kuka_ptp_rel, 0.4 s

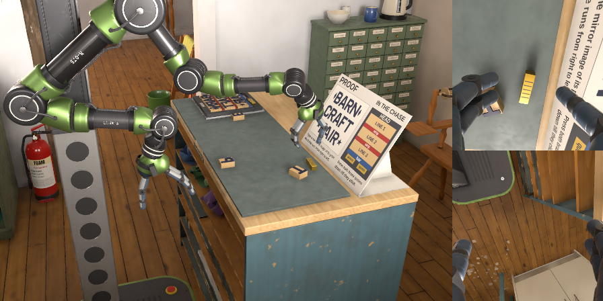R joints 10 -58 142 -1 -107 -3, 108 -227 96, 27 -3 -96, 96 -11 27, 126, tips 0 -75 146, 12 74 147, -12 74 147. L joints -26 28 67 -20 -61 -148, 649 -23 96, -1 0 -100, 100 3 -1, 65, tips 0 42 146, 12 -40 147, -12 -41 147. Torso joints 755. Base. Camera -68 -1429 876, 25 85 -47, 96 -29 -1

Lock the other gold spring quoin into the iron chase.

R: PTP_REL {A1 0.05, A2 0.00, A3 0.00, A4 -0.02, A5 0.00, A6 -0.05}
L: PTP_REL {A1 -1.42, A2 1.98, A3 -5.47, A4 0.40, A5 3.96, A6 -0.83}
L: GRIP(64.8)
